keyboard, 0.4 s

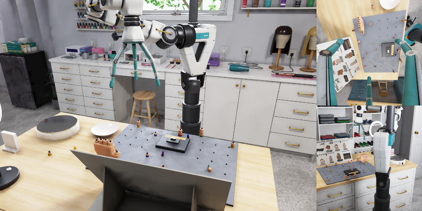R -90 268 847, 2 99 -13, 84 6 54, 175, tips 0 -96 200, 83 48 200, -83 48 200. Base. Camera 611, 0 40 92, 100 1 0

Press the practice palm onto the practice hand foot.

> a52 f31 s9 i1 q8
